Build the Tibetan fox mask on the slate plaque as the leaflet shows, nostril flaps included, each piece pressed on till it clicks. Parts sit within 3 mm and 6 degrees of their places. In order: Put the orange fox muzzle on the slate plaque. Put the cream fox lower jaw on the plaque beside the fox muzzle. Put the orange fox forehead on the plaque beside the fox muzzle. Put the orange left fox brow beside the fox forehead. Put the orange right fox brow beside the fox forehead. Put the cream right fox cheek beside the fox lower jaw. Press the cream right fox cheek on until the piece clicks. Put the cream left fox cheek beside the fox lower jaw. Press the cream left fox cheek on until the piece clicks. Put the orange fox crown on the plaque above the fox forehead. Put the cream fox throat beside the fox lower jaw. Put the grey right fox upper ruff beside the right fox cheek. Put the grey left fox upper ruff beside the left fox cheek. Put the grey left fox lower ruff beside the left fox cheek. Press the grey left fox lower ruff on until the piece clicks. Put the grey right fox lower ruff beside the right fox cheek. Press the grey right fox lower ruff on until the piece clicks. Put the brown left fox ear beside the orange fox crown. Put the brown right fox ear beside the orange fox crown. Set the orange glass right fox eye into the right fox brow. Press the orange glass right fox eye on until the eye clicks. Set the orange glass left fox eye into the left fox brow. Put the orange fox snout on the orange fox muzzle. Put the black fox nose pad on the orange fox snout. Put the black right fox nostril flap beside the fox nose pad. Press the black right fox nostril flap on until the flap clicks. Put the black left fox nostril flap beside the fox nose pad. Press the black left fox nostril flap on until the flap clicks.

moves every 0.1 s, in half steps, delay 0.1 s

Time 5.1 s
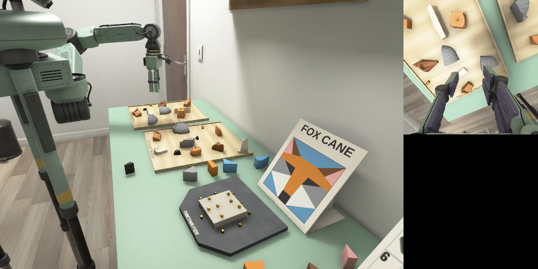C527 R445573520499600500488500401044e356525512

hold
hold
R511500500500516500500
R524500502500534500500
R537502503500550500500
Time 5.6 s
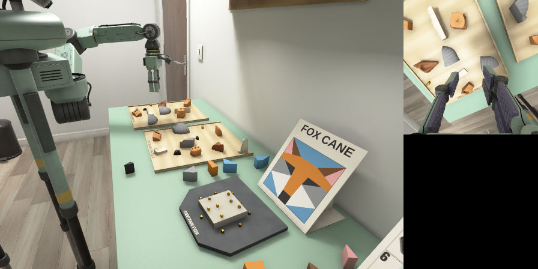C527 R445573521501600500484500401044e356525513

R545504500500562500500
R549506502501568501500e552522527
R551508500501570501500e555522524
R549512502500570500500e552528524
R549518502500570500500e552534524
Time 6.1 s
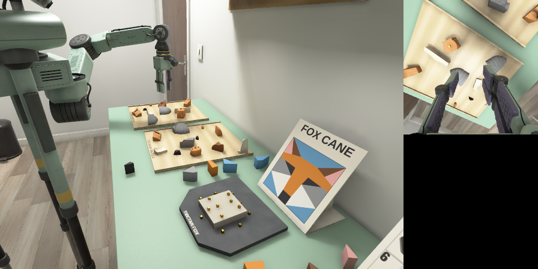C527 R457574521500600500434500425044e369532520

R549524502500572500500e552534522
R552528502500572500500e552534519
R549532502501570499500e549534516
R549538502501570499500e548538514
R544546502500564500500e542538512
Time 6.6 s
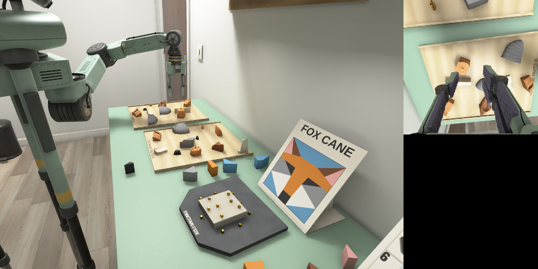C527 R471581521500600500402500481044e383541525

R538552502500554500500e535536510
R525550500501534499500e520532509
R511542500501516499500e506522506
R503524500
hold
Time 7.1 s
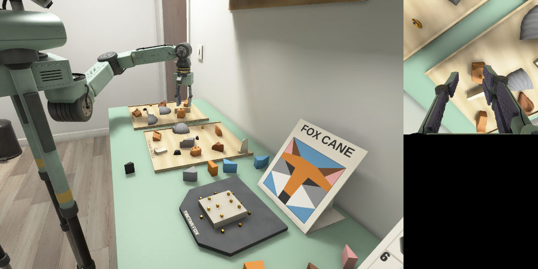C527 R479594522500600500402499521044e391549528

hold
hold
R491490508
R484482515
R477484520499500499500
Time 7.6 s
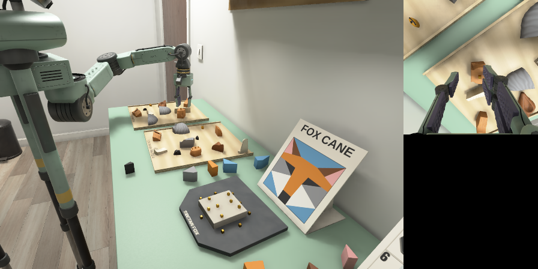C527 R478593523500600501402500521044e390550528

R477494520
R487510513
R496520504
R500516500
hold
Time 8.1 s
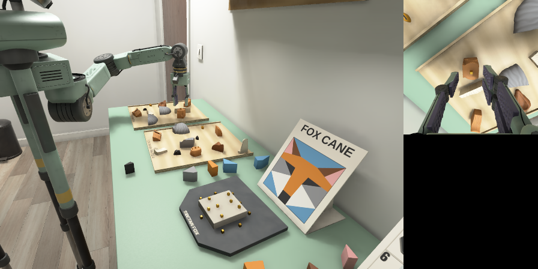C527 R474594526500600500402500521044e386551528

hold
R500516500
R500534500
R500540500e497512503
R500538500
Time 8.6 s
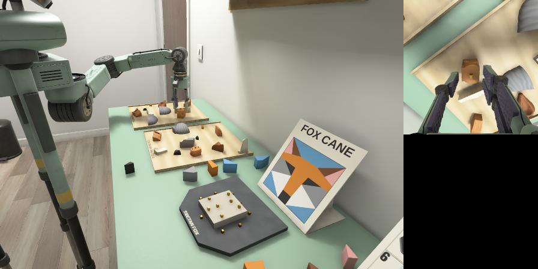C527 R474599526500600500402500521044e385553529

R500536500
R500536500
R500522500
R500510500
hold
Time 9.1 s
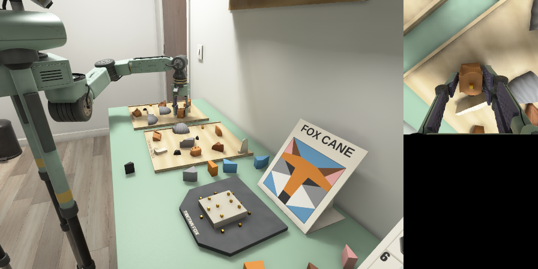C527 R474607526500600500402500521044e385557530

hold
R500500500499500501482
hold
hold
hold
